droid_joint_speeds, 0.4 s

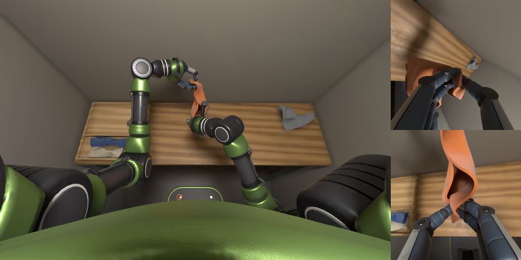R joints -28 -15 135 28 -71 108, 428 -9 266, 55 10 -83, 3 -99 -10, 0, tips 0 -8 146, 12 6 148, -12 3 147. L joints -4 15 104 67 -75 137, 581 4 325, 8 -63 -77, 44 -67 60, 0, tips 0 7 145, 12 -2 146, -12 -3 148. Torso joints 795. Base. Head 0 66. Camera 93 0 918, 41 0 -91, 0 -100 0

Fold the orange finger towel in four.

[0.07, 0.01, 0.07, 0.16, -0.20, 0.12, 1.00, 0.000, 0.000, 0.000, 0.000, 0.000, 0.000, 0.000, 0.000, 0.000, -0.12, 0.11, -0.12, -0.23, -0.21, -0.29, 1.00, 0.000, 0.000, 0.000, 0.000, 0.000, 0.000, 0.000, 0.000, 0.000, 0.000, 0.000, 0.000, 0.000, 0.00, 0.00]
